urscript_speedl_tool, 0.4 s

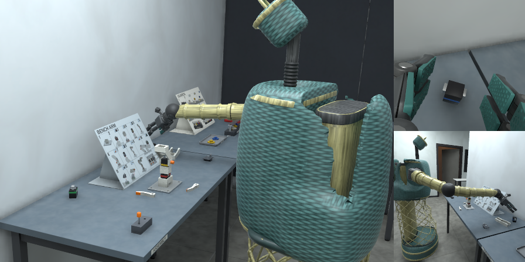R -218 624 2410, -47 63 62, 81 2 59, 68. Base. Camera 764, 1 25 97, 100 -3 0

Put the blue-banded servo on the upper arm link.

speedl(in_tool([-0.024, 0.004, 0.076, -0.03, -0.04, 0.03]), a=5)
rq_move(99)
set_base([0.000, 0.000, 0.000])
